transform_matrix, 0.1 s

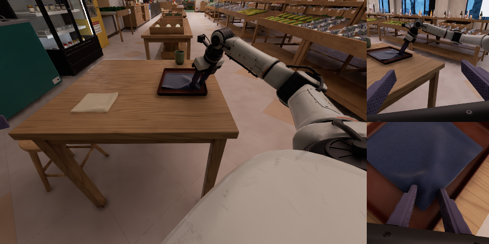R 568 -605 23, 49 -12 -86, -25 -97 0, 43. L 449 39 194, -13 -99 -10, -97 11 21, 128. Camera 129 -61 354, 54 -55 -64, -71 -70 0
right matrix: 0.838 -0.245 0.487 0.568 -0.212 -0.969 -0.123 -0.605 0.503 0.000 -0.864 0.023; gripper: 0.043
left matrix: 0.195 -0.972 -0.131 0.449 -0.121 0.108 -0.987 0.039 0.973 0.208 -0.097 0.194; gripper: 0.128

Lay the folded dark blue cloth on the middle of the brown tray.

right matrix: 0.839 -0.244 0.487 0.569 -0.211 -0.970 -0.123 -0.605 0.502 0.001 -0.865 0.030
left matrix: 0.195 -0.972 -0.131 0.449 -0.121 0.108 -0.987 0.039 0.973 0.209 -0.097 0.194
